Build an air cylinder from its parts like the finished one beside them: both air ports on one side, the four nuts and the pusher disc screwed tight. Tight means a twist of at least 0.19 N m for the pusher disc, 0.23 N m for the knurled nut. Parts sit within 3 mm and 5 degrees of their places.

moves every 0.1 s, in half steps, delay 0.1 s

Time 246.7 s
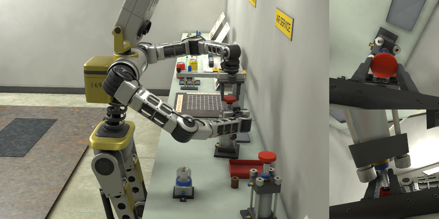C520 R569665699488506599401500488019e515651608 L569654696501600500598500482056e536606759

L499504498500610500500
L499504498501612502500
L499504498501612502500
L499504498501610502500
L498504499501610502500
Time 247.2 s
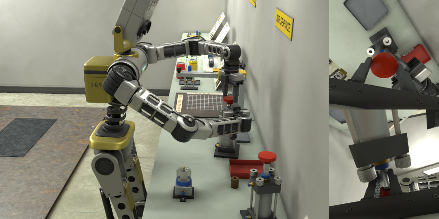C520 R569665699488507599401500488019e515651608 L570654696501600500536500407056e536606759

L498504499501610502500
L498504501500612500500
L500504500500604500500
L499504498502566499500
hold
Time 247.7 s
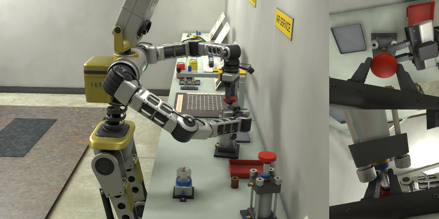C520 R569665699488507599401500488019e515650608 L569654696500600499444500417056e536607760

hold
hold
L500500500500500500500
hold
hold
hold
